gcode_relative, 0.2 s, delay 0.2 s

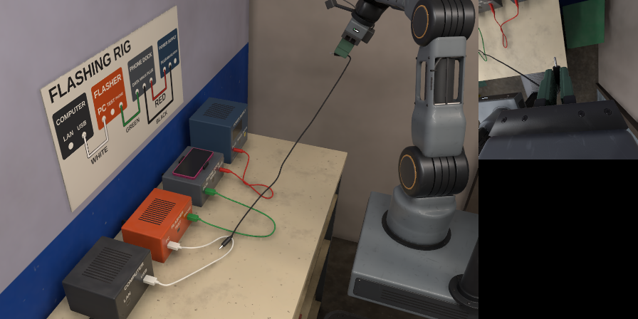R 341 -396 350, 40 1 -92, 1 -100 -1, 10. Base. Camera 161 939 871, 29 -77 -57, -94 -35 0

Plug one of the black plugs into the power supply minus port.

G91 G1 X-10.1 Y-6.7 Z11.2 A0.0 B0.0 C0.0 S0.4
